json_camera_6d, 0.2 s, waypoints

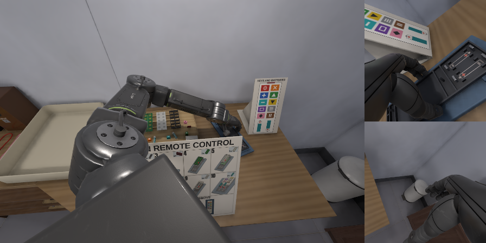R 458 92 211, 0 65 76, 80 -46 39, 81, tips 13 -10 103, 18 89 104, 3 89 105, -11 90 102, -24 88 86. L 240 53 709, 8 64 76, -92 34 -18, 53, tips 13 -6 105, 20 -72 105, 6 -72 105, -8 -35 47, -18 -35 43. Base. Head 53 49. Camera 600, 0 -65 -76
{"right": {"position": [0.458, 0.092, 0.211], "rotation": [-0.604, -0.604, 0.519, 0.797, -0.459, 0.393], "gripper": 0.081, "thumb": [0.013, -0.010, 0.103], "index": [0.018, 0.089, 0.104], "middle": [0.003, 0.089, 0.105], "ring": [-0.011, 0.090, 0.102], "little": [-0.024, 0.088, 0.086]}, "left": {"position": [0.240, 0.053, 0.709], "rotation": [0.375, 0.690, -0.619, -0.923, 0.337, -0.183], "gripper": 0.053, "thumb": [0.013, -0.006, 0.105], "index": [0.020, -0.072, 0.105], "middle": [0.006, -0.072, 0.105], "ring": [-0.008, -0.035, 0.047], "little": [-0.018, -0.035, 0.043]}, "base": [0.000, 0.000, 0.000], "head": [0.920, 0.861]}

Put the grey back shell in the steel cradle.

{"right": {"position": [0.458, 0.091, 0.211], "rotation": [-0.604, -0.604, 0.519, 0.797, -0.458, 0.394], "gripper": 0.081, "thumb": [0.013, -0.010, 0.103], "index": [0.018, 0.089, 0.104], "middle": [0.003, 0.089, 0.105], "ring": [-0.011, 0.090, 0.102], "little": [-0.024, 0.088, 0.086]}, "left": {"position": [0.239, 0.055, 0.711], "rotation": [0.375, 0.692, -0.617, -0.925, 0.317, -0.208], "gripper": 0.039, "thumb": [0.014, -0.021, 0.103], "index": [0.020, -0.063, 0.105], "middle": [0.006, -0.064, 0.104], "ring": [-0.008, -0.035, 0.047], "little": [-0.018, -0.034, 0.044]}, "base": [0.000, 0.000, 0.000], "head": [0.920, 0.861]}
